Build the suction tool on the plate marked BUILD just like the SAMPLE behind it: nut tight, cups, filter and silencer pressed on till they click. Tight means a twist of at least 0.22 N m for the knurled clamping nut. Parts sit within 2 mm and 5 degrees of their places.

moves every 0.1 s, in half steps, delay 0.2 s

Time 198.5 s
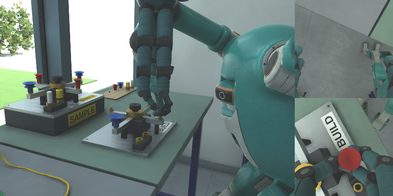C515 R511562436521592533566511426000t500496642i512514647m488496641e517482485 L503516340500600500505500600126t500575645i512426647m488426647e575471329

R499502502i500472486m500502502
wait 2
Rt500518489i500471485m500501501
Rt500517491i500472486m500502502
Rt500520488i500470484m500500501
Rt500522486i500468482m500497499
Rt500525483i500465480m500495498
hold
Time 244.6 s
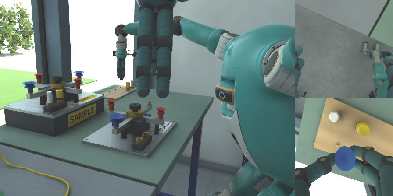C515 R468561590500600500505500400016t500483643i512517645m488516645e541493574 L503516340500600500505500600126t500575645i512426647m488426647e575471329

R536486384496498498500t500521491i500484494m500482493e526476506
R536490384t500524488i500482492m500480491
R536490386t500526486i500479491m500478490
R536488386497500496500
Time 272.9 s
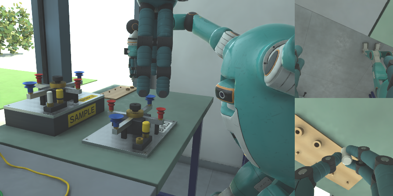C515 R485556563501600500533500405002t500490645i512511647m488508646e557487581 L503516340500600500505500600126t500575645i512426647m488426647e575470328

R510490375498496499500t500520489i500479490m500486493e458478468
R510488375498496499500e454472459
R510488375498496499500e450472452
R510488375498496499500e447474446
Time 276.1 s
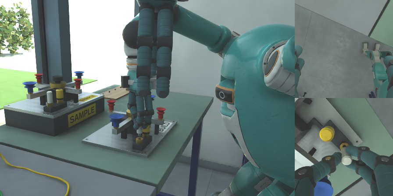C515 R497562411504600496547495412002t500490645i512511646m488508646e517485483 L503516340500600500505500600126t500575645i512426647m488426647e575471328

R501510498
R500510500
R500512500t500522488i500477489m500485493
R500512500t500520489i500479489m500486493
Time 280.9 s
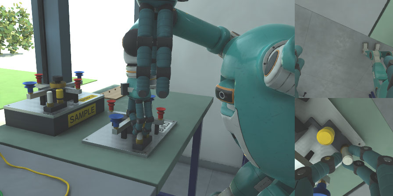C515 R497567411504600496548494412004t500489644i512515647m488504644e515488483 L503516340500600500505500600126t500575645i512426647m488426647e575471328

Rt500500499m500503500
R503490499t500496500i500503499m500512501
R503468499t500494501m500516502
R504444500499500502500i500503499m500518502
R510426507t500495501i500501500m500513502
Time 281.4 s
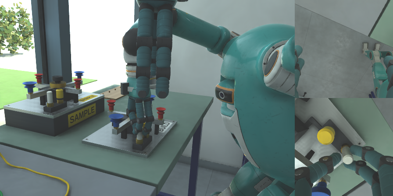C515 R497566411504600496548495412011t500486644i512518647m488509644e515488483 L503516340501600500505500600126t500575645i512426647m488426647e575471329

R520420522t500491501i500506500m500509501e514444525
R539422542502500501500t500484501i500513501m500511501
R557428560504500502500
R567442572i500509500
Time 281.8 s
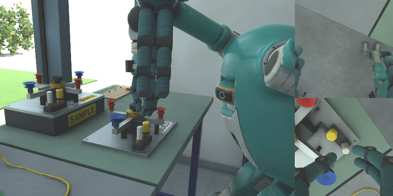C515 R500550414502600496548495412029t500478645i512522646m488525646e518480487 L503516340500600500505500600126t500575645i512426647m488426647e575471328

R573456577504500502500e524444577
R576466581504500500500e517462578
R573474577504500500500e511478575
R564480568e507492566
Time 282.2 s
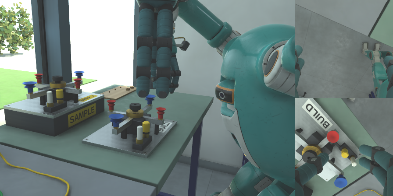C515 R515539429500600497548498412049t500466646i512533646m488533647e522466502 L503516340500600500505500600126t500575645i512426647m488426647e575471328

R555486559503500499500e503502555
R544490547503500499500e503502542
R530494533
R514498516
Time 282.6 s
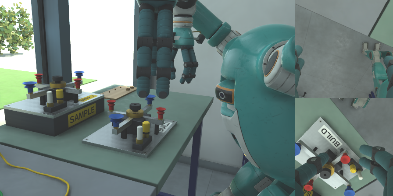C515 R528534443500600499548499412050t500466646i512533646m488533647e524463517 L503516340500600500505500600126t500575645i512426647m488426647e575471328

R504500504
hold
hold
hold
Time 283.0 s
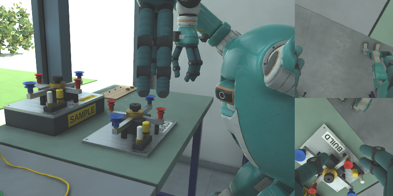C515 R531534447500600499548499412050t500466646i512533646m488533647e525463521 L503516340500600500505500600126t500575645i512426647m488426647e575471329

hold
hold
hold
hold
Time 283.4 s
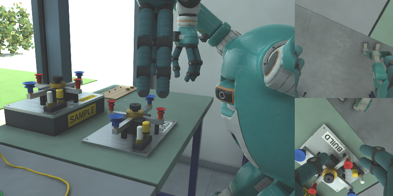C515 R531534447500600499548499412050t500466646i512533646m488533647e525463521 L503516340500600500505500600126t500575645i512426647m488426647e575471329

hold
hold
hold
hold
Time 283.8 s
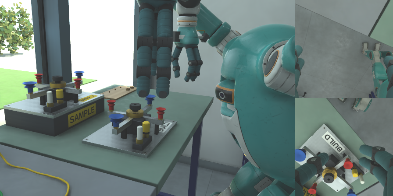C515 R531534447500600499548499412050t500466646i512533646m488533647e525463521 L503516340500600500505500600126t500575645i512426647m488426647e575471329

done
